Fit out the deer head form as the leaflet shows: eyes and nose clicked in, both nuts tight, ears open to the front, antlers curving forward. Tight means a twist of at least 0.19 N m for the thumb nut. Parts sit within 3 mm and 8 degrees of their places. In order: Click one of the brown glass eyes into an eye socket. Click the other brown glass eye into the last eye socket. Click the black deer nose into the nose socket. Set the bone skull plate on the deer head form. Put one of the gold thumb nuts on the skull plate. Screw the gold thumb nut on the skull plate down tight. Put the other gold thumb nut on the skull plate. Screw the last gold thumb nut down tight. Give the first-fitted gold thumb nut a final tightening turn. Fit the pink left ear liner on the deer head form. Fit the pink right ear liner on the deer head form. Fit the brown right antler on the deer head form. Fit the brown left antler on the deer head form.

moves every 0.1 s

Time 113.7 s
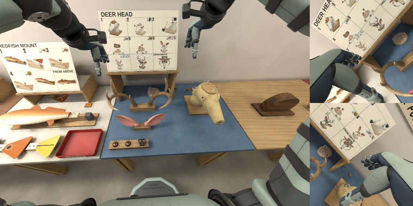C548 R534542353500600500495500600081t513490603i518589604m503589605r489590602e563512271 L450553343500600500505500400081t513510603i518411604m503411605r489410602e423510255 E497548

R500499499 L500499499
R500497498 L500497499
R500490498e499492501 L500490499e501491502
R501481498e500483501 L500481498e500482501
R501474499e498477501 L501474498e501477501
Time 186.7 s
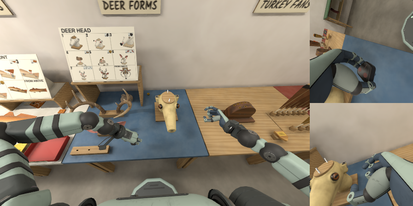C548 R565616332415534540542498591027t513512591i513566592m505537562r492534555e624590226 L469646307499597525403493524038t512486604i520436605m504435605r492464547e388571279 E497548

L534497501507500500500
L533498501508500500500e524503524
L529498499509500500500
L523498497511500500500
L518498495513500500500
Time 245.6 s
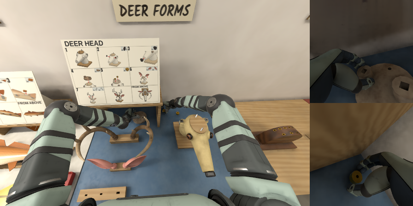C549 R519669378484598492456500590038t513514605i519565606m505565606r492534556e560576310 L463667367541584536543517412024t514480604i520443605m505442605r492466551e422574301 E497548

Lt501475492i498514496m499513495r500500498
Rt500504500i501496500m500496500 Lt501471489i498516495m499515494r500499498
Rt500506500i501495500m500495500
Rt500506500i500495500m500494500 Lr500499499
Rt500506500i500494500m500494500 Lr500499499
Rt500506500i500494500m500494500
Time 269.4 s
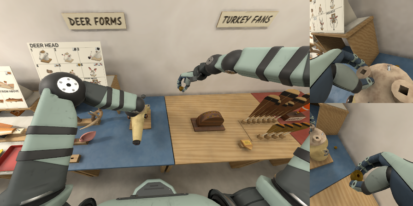C548 R536593357484598492456500590019t512523605i520555605m505554605r492536547e582522276 L462631360519585550587509452022t514479604i519445605m505442605r492463546e442546299 E497548

hold
L499502499t501478493i499510497m500512496
Lt500492498i500503499m500504499
Lt500501500i500499500m500499500
hold
Li499499500m500499500
Lt500500499
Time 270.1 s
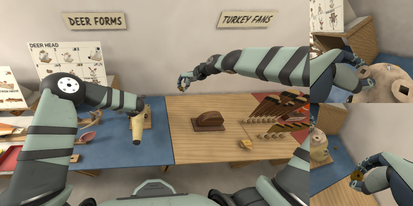C548 R536593357484598492456500590019t512523605i520555605m505554605r492536547e582522276 L462631360519585549587508452027t515481604i519443605m505440605r492463546e443546299 E497548

Lt500502500i500497500m500497500
Rt503514496 Lt499507500i500492500m500493500r500501502
Lt498508500i500490499m500491500r500501504
Lt497508501i500494500m500495501r500501504
Lt496507500m500499500r500501505
Lm500502500r500501504
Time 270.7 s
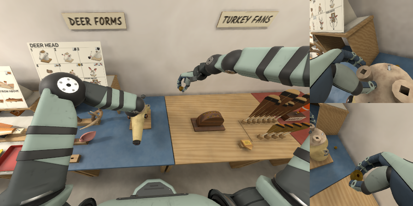C548 R536593357484598492456500590019t514523605i520555605m505554605r492536547e582522276 L462631360519585550587508452042t514488604i520434605m505432605r492465551e442546299 E497548

Lt496504500r500501504
hold
Lt496502501
hold
Lt496502500
Rt500514496i499493498 L500500498t496502500
R499500498500497500500 L500497498
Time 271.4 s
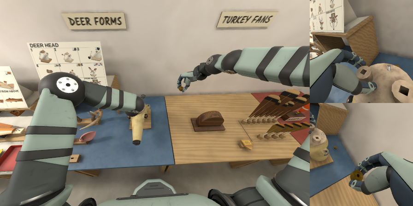C548 R536593357484598492456500590019t513523605i520555605m505554605r492536547e582522276 L462631360519585549587508452042t513488605i520434605m505434605r492466555e442546299 E497548

R499501497500494500500 L500492498t496501500
R498503496501490500500 L499485498
R498504494501487500500 L499479498t502498500
R497504493501484500500 L500474498
R497504493501482500500 L500473497500502501500t503498500
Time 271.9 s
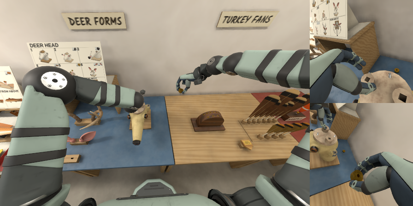C548 R535595355486599490437499578019t512523605i520555605m505554605r492536547e583524277 L462621360519585549587508452041t512488605i520434605m505434605r492466555e441540296 E497548

R497505493501481500500 L500477494499505501500
R496505493501480500500 L499481490499507501500
R495505494501480500500 L499484488499509501500
R496505494501481500500 L499487486499511502500
R497506493501481500500 L499489485499512502500
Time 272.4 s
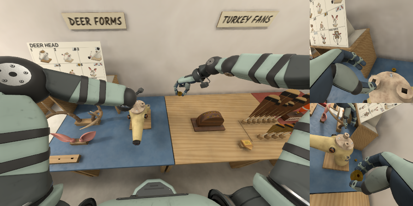C548 R534598352490599488414498551019t512523605i520555605m505554605r492536547e584528282 L462613355524586544578510439041t513488605i520434605m505434605r492466555e435532290 E497548

R497506493501481500500 L500489485498512502500
R497506492501481499500t503514496 L500489485498512502500
R497506492501480499500 L500489485498512502500e478495489
R497506493501480500500 L500490485499511502500
R496506493501481500500 L500492486499511502500
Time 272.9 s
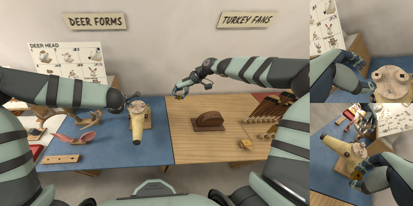C548 R533602349495599487402498518019t514523605i520555605m505554605r492536547e581531287 L463608347529589537564511424041t513487605i520434605m505434605r492466555e424528283 E497548

R496506493501481500500 L500495487498512502500
R497506493501481500500 L500496488498512502500
R496506493500481500500 L500497488498512502500
R496505493500480500500 L501497488499512502500
R496505492501480500500 L501497488499512502500
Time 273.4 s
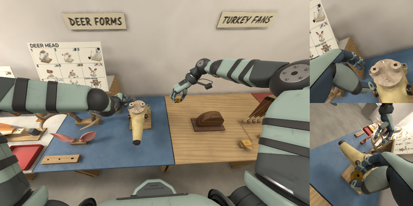C548 R532605346500599487402498483019t514523605i520555605m505554605r492536547e577535293 L463607341532591527545511411041t513487605i520434605m505434605r492466555e414528277 E497548

R497506490501480500500 L500497488499511502500
R498505489500481500500 L500497488498511502500
R498505488500481500500t500514496i499493498 L500497488498512502500
R497505488500481500500 L501496489498512502500
R497505489500481500500 L501496489498512503500
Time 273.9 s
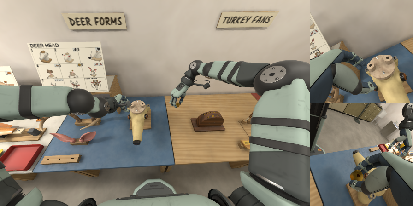C548 R530608341504599488413498450019t513523604i520555605m505554605r492536547e572538296 L464605336533593518526509404041t513487605i520434605m505434605r492466555e405530271 E497548

R497506489500481500500 L501497488499512503500
R498506488500480500500 L502497488499512502500e484510492
R498506488500480500500 L502497488498511502500
R498505488500481500500 L501496487498511502500
R498506488500481500500 L501496487499512502500
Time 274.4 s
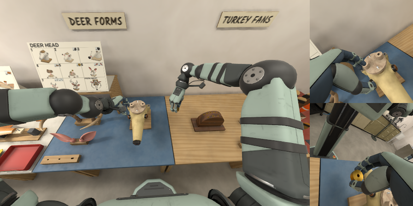C548 R529612336508599491436498423019t512524604i520555605m505555605r492536547e565539299 L464604329532594508504507400041t513487605i520434605m505434605r492466555e398533266 E497548

R498506487500481500500 L502498487498512502500
R498506487500480500500 L502498488498512502500
R499506488500480499500 L502497489498511502500
R499506488501481500500 L502497489499511502500
R498506487500481500500 L502497489499512502500
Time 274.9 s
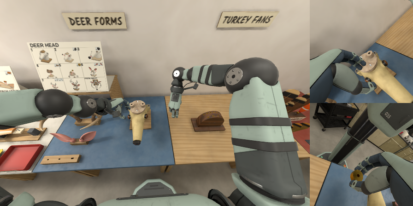C548 R528615330510599494467498406019t512524604i520555605m505554605r492536547e555538299 L465603324529596500483505402041t513487605i520434605m505434605r492466555e393536262 E497548

R498506487500481500500t502514496 L502497488498512502500
R499506488500481500500 L502497488498511502500
R499505489500483500500 L502497490499510502500
R499504490500485500500 L502497491499509502500
R500503493500488500500 L502498493499507502500
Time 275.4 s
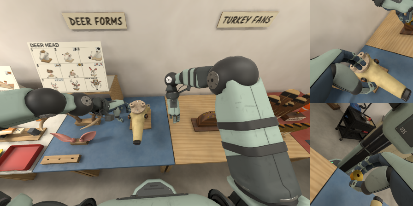C548 R527618325512599498497498400019t513523605i520555605m505554605r492536547e542536297 L466602319525597492465501406041t513487605i520434605m505434605r492466555e391537260 E497548

R500502495500492500500 L502499494499505501500
R501501497500496500500
L502499498500501500500
hold
R501499498
R501499498 L501499499
